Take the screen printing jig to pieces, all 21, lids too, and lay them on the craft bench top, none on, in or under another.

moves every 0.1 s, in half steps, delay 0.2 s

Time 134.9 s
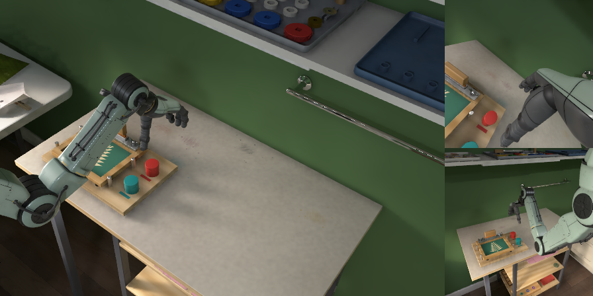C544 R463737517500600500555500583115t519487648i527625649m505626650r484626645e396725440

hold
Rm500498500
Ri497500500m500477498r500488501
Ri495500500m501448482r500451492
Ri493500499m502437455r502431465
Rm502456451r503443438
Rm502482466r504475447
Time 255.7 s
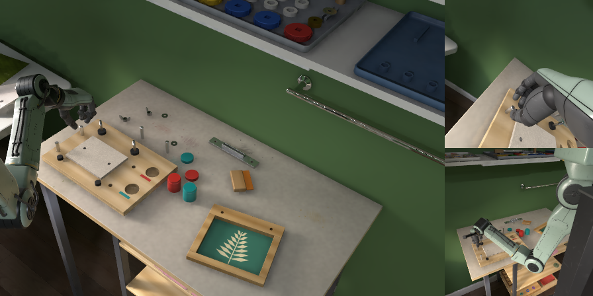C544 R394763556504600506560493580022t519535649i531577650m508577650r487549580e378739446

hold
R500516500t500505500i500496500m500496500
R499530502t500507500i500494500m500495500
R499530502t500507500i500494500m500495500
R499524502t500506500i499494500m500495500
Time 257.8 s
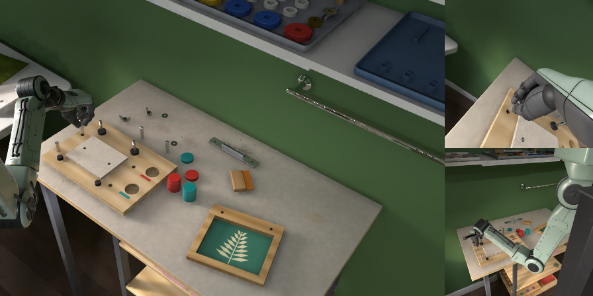C544 R394765557504600506560493580000t520549648i531565650m508568650r487550570e378740446

R521486532t501508497
R532488556m500496498
R542496574t501507497i499496498
R547504582
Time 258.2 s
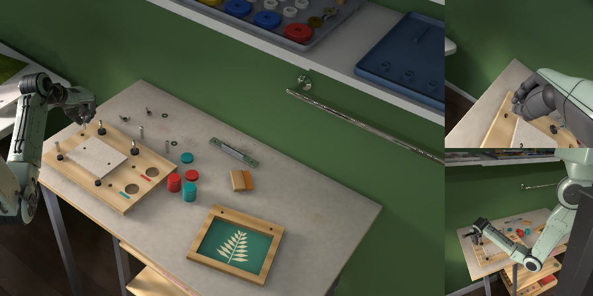C544 R396763560504600506560493580000t520548648i531566650m508568650r487551567e379738449

R548512580t501507498
R540522565
R529530549
R518532529
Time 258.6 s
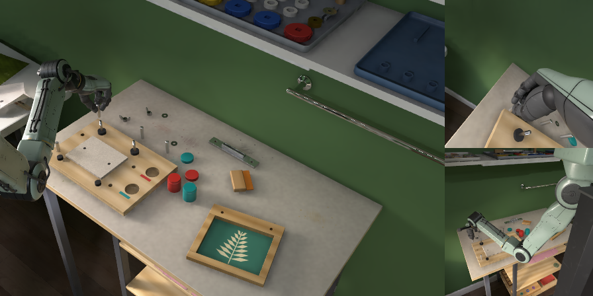C544 R406764577504600505560494580000t520548648i531565650m508568649r487551567e382732465

R509528511
R503520503
R501514498
hold
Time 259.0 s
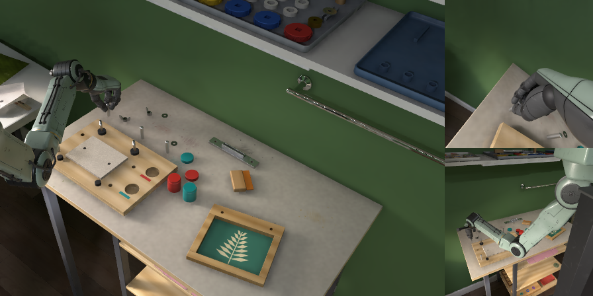C544 R410771585504600505560494580000t520548648i531565650m508568649r487551567e384729470

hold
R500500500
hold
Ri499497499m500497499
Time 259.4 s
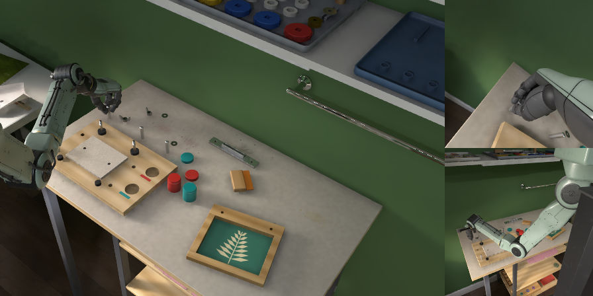C544 R411773585504600506560493580000t520548648i531565650m508568649r487551567e384730470

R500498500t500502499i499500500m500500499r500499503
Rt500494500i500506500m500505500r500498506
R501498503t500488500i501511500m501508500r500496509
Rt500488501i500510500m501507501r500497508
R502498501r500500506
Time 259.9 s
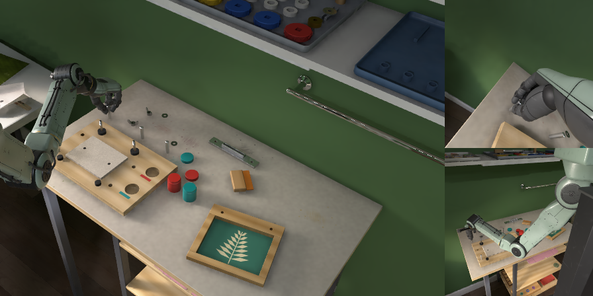C544 R411772585504600506560493580003t519547648i531567650m507570649r487550570e384730470

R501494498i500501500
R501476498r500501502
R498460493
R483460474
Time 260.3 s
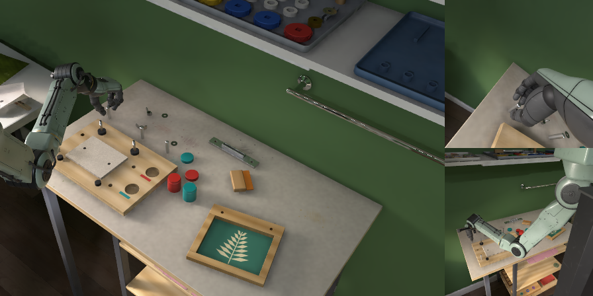C544 R411772585504600506560493580022t519536649i531577650m508577650r487548579e384729470

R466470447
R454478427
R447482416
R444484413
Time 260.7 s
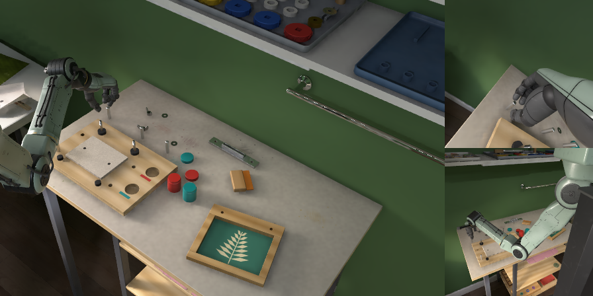C544 R407764579504600506560492580022t519535649i531576650m508577650r487548580e383732466

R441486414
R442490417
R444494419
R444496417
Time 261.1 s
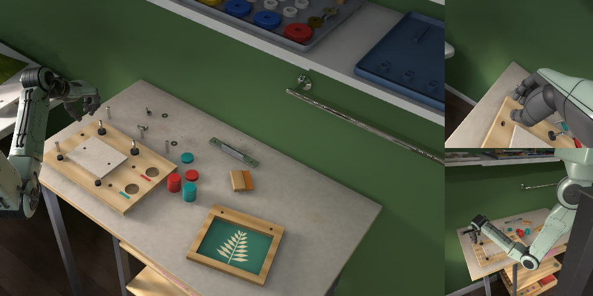C544 R395760560505600507560492580022t519535649i531576650m508577650r487548580e378738450

R448498419
R462512435
R475526459
R487526481
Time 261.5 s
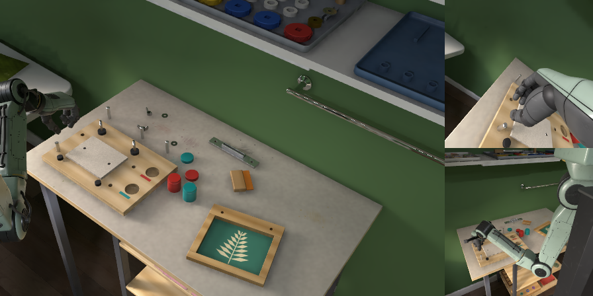C544 R383758542505600507560492580022t519535649i531576650m508577650r487548580e376742435

R495516496
R498508499
R498504499
hold
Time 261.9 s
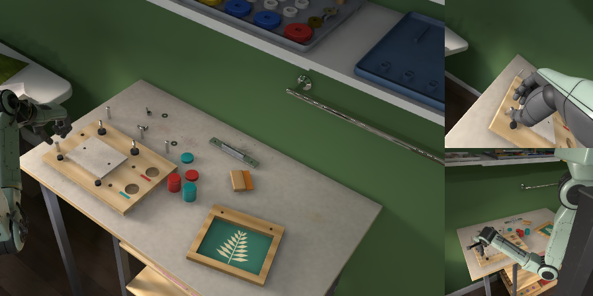C544 R379763537505600506560492580022t519535649i531576650m508577650r487548580e377742429

hold
hold
R501516498t500505500i500497500m500496500
R501532498t500506500i500496500m500494500
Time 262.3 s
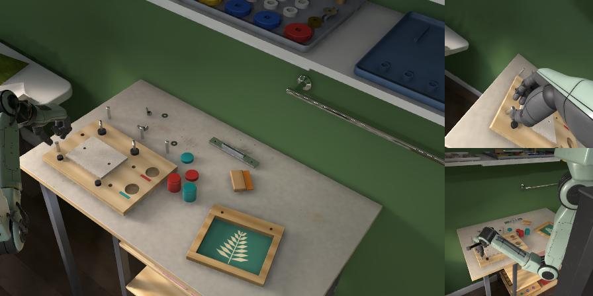C544 R379763537504600506560493580022t519535649i531576650m508577650r487548580e377742429

R500532500t500506499i500495500m500494499
R500522500500500500500t500506499i500495500m500494499
R500514500t500505500i500495500m500495500
R500508500i499495500m500496500
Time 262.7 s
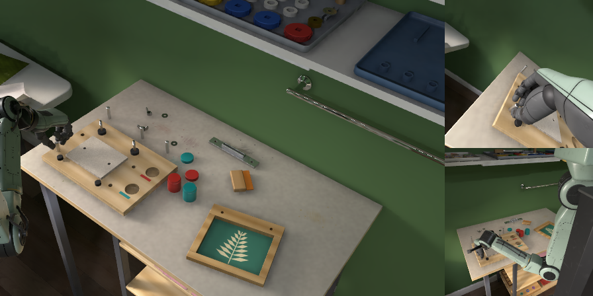C544 R379769537504600505560493580011t520541649i531572650m508571650r487548580e377743427

R500504500t500503500i499495500m500495500
Rt500501500i500499500m500499500
Rt501506498i500499499m499499499r500500499
R500500500t501511496i499497498m499497498r500500496
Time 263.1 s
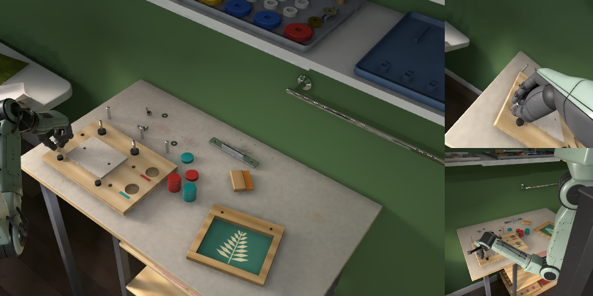C544 R379770537504600505560493580003t519544649i531567650m509565650r487548580e377743426

R500494500i499496498
R500484500i499494498m500496498r500500496
R500472500r500500497
R499468502i498493498r500500497
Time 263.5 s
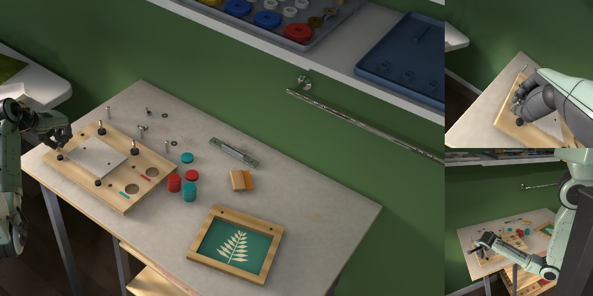C544 R379770537504600505560493580000t520547648i531568650m508565649r487548576e377743426

R499480502t501508498i498495499r500501497
Rt501509497i498495498r500501497
Ri499494498r500501497
Rm500496499r500501497
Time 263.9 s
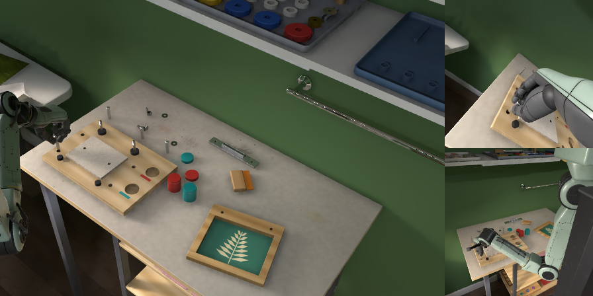C544 R379765537504600505560493580000t520547648i531568650m508564649r487549572e377742429

R502496501r500501497
R511480506t501508498m500497499r500501498
R525462514t500507498i499495498r500501499
R547452530
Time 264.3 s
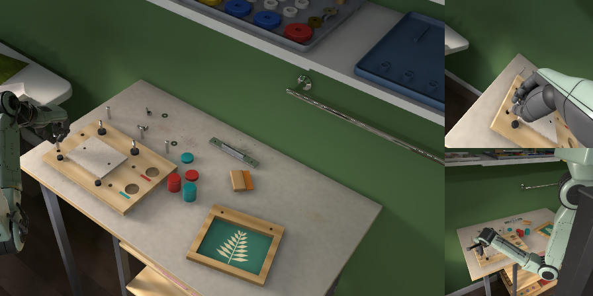C544 R379764537504600505560493580000t520547648i531568650m508564649r487551568e377742429

R570450543
R585458550t500507498m500498499
R590470554i498496499
R590482554t501506498
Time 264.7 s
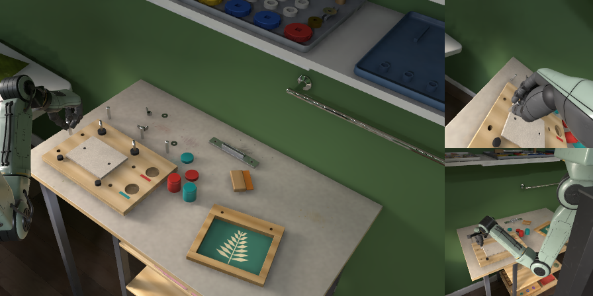C544 R391754544504600505560493580000t520547648i531567650m508564649r487551568e377741438

R588492553
R588502553501502498500
R588514553
R583532549
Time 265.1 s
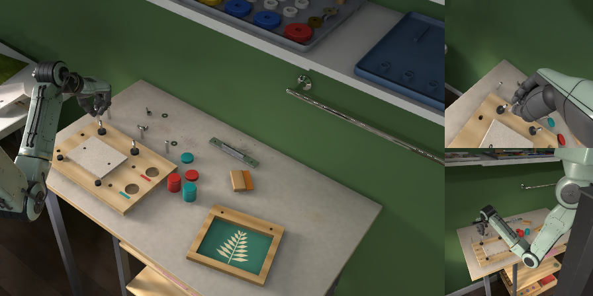C544 R412750556504600505560494580000t520547648i531568650m508564649r487551568e383738451

R574550544
R555568532
R534576519
R517564507t500506498
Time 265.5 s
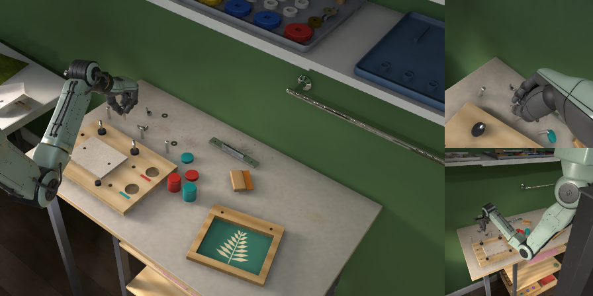C544 R430761567504600504560495580000t520547648i531568650m508564649r487551568e390734460

R504548501
R501532498
R499518497
R498508499
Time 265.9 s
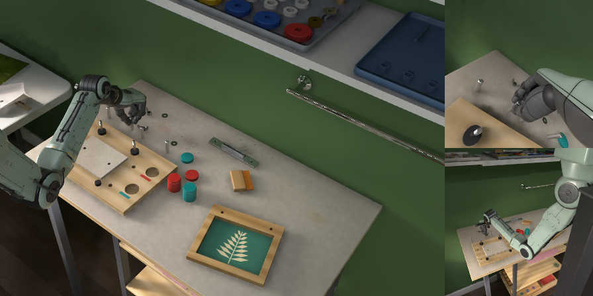C544 R433771569504600504560494580000t520547648i531568650m508564649r487551568e391734459

hold
hold
R500502500t499504499i500496499m500499500
Rt500501500i500499500
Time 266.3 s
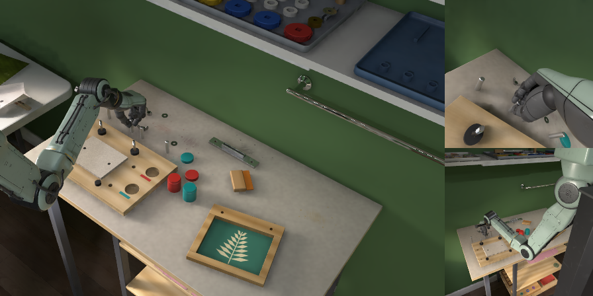C544 R433773568505600505560493580000t520547648i531568650m508564649r487551568e391735458

R500500500t500499500i500501500m500501500
hold
R500500500t500499500i499501500m500502500
R500496500i499501500
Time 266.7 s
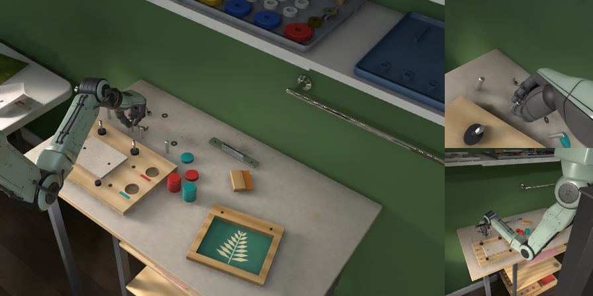C544 R433773568505600505560493580002t520545648i531569651m508564649r487551568e390735458

R501482498t500497500i500503500m500504500
R501468498t500493500i500507499m500510500r500499503
R502462501t500491500i500507499m500511500r500498507
R502466501t500494500i500504500m500507501r500497508
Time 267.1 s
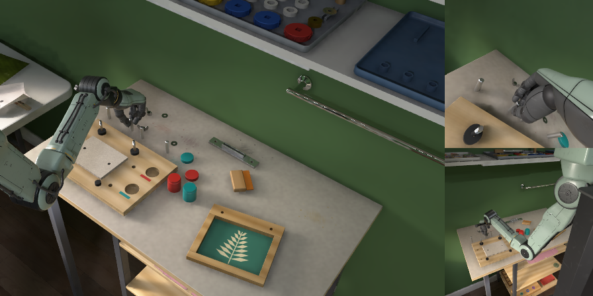C544 R433770568505600505560493580008t520543648i531572651m508568649r487551568e391735458

R500480500r500499507
Rr500500505
Ri500499500r500500503
hold
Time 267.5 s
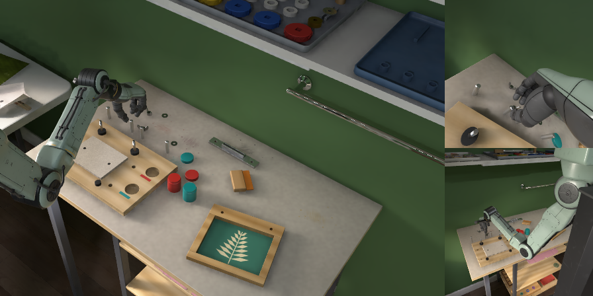C544 R433764568505600505560493580022t520536648i531577650m508577650r487549577e391734460

R499500497t500498501i500501500m500502500
R489498482t500494500i500505500m500505500
R477494461499500502500t500491500i500509500m500508500
R463492438497500501500t500490500i500510500m500510500r500500501
R455492423497500501500t500489500i500511500m500511500
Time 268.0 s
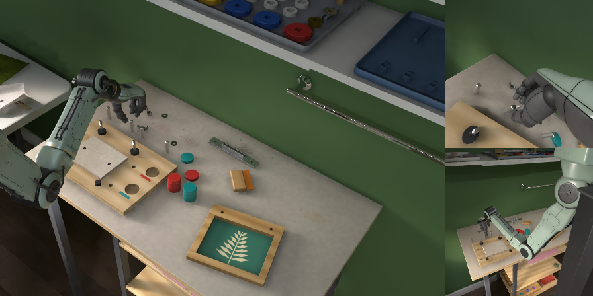C544 R432764567505600505560493580026t520534649i531578650m508579650r487548579e390735458

R452492413497500503500t500489500i500511500m500511500
R451492411494500505500t500489500i500511500m500511500
R448496412t500489500i500510500m500510500
R451504417495498503500t500489500i500510500m500510500
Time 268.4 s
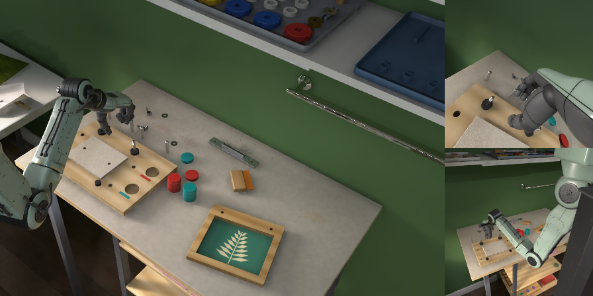C544 R423762551504600504560495580053t519520649i531592650m508593650r487548580e385740445

R463518438t500489500i500511500m500511500
R479528462497500503500t500489500i500511500m500511500
R491526482t500489500i500511500m500511500
R499518497
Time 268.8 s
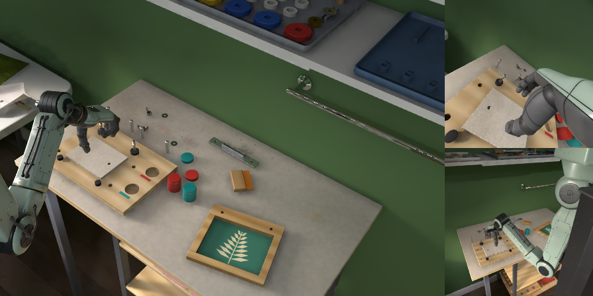C544 R412764532502600502560497580085t519505649i531608650m508608650r487548580e380743427

R502510501
hold
hold
R500516500
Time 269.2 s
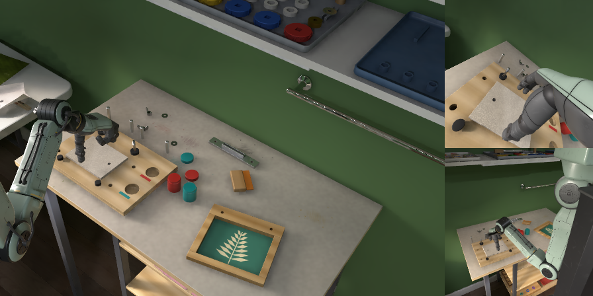C544 R412767531501600501560499580103t519495649i531617650m508617650r487548580e380743426

R502532501
R502530501
R500520500
R498510499
